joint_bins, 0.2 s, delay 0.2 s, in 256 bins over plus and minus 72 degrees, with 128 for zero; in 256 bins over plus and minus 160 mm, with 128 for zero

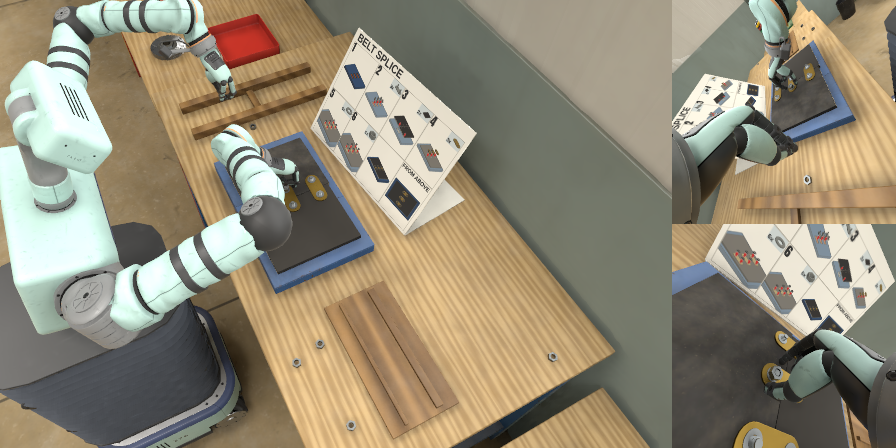R joints 120 34 -95 104 100 -97 142, 518 16 912, -1 -1 -100, 98 -22 0, 19, tips 13 17 104, 13 62 106, 5 37 62. L joints 71 95 -41 112 144 -79 -6, 470 271 1004, -1 1 -100, -42 91 1, 0, tips 11 -40 102, 18 -37 104, 3 -41 105. Torso joints 160. Base. Camera 290 -717 1887, 25 50 -83, 90 -44 0

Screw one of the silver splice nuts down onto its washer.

117 137 138 127 127 154 68 60 128 128 128 128 128 128 128 128 128 128 128 128 128 128 128 128 0 128 128 128 128 128 128 128 128 128 128 128 128 128
